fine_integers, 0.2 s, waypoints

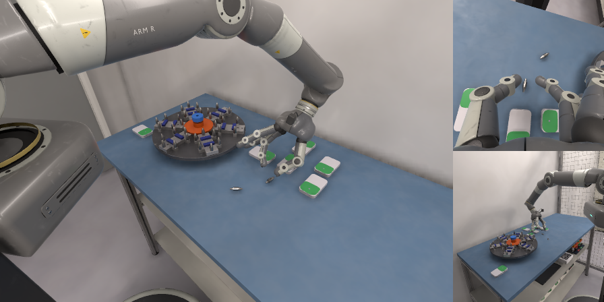R 422 -395 70, -48 45 -75, 52 84 17, 27, tips 0 -26 175, 30 112 167, 0 24 178, -30 118 163. Base. Camera -147 -376 556, 78 16 -61, 17 -98 -5
42237,-39550,6968,-6040,-24023,-4492,2666,0,-2583,17546,3034,11222,16663,0,2413,17818,-3034,11754,16327,0,0,0

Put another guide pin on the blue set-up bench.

43373,-38238,11509,-5152,-24717,-3792,2788,0,-2659,17540,3034,12348,15783,0,2471,17814,-3034,12225,15944,-1,0,0
